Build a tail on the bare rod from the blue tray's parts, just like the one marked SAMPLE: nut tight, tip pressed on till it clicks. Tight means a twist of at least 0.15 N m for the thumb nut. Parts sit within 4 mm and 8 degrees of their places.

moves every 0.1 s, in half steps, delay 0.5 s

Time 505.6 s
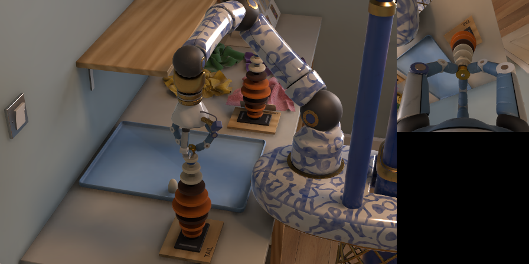C532 R488724577501600500401501483021t500481632i516508632m484509632e525659650

R503498500500580500500
R501498498500582503500
R500498500500582503500
R500498500500582500500
R500498500500582500500
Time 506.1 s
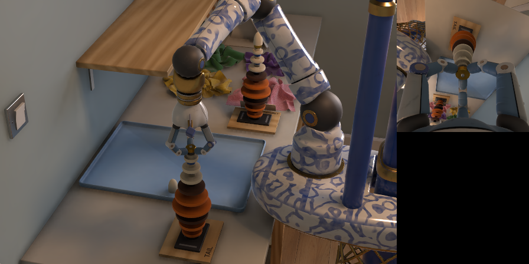C532 R488724578500600500417500555021t500481632i516508632m484509632e535648644

R500498500500582500500
R503498500500582500500
R501498498500582500500
R500498500502566501500
R500498500502534501500
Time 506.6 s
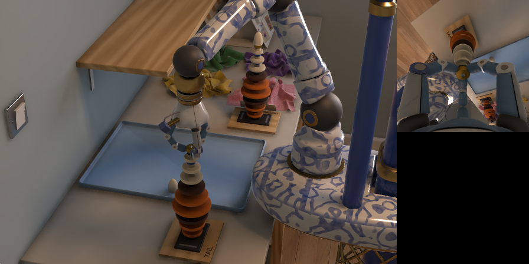C532 R489724579500600500476500597021t500481632i516508632m484509632e545640634

R500498500499510502500
Rt500501500i496500498m503497498
hold
R500500500i498500499m502498499
Rt500500499i499500500m501500500
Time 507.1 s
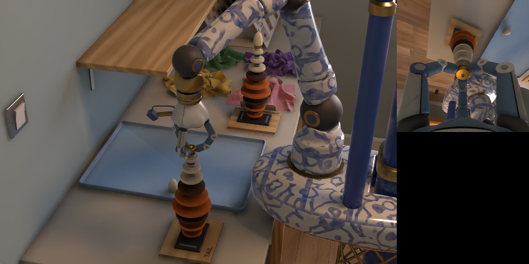C532 R491724579500600500545500589021t500481632i516508632m484509632e552636625

Ri501500500m500501500
Rt500498500m499501500
Rt500498500i502501500m498501500
Rt500497500i502502500m497501500
Ri503502500m497502500
Rt500498500i503502500m497502500
hold
